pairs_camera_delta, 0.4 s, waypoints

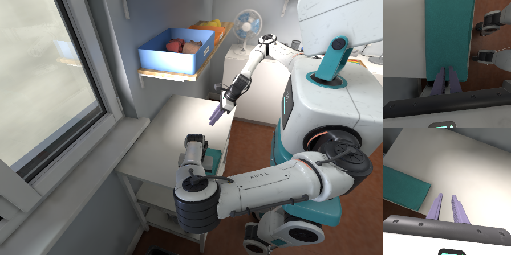R 108 -36 1004, -44 64 63, 11 -66 74, 28. L 20 237 828, 3 71 70, 99 9 -13, 12. Base. Camera 1545, -2 -75 -66

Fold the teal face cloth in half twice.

R: position x=-3 y=-32 z=+37 rotation rx=-0.1 ry=-12.9 rz=-7.8 | L: position x=+1 y=+10 z=+10 grip=-4 | base forward=+0 left=+0 turn_left=+0.0
